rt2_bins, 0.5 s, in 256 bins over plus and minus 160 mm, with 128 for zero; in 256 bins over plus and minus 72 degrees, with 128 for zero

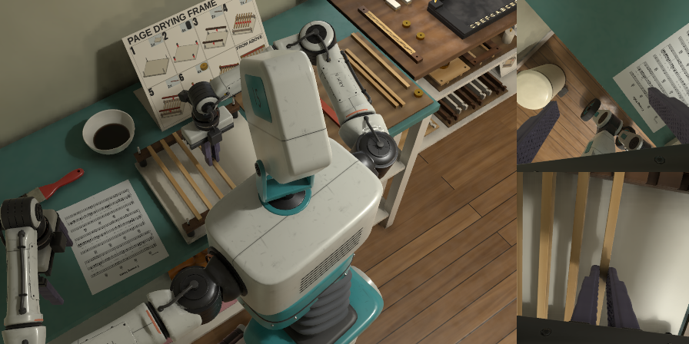R 443 -81 82, 0 0 -100, -12 -99 0, 11. L 353 405 213, 0 0 -100, 77 -64 0, 128. Base. Camera -356 416 1438, 42 -35 -84, -66 -75 -2

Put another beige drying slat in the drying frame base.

0 129 127 127 128 128 128 241 128 128 128 128 128 128 0 128 128 128
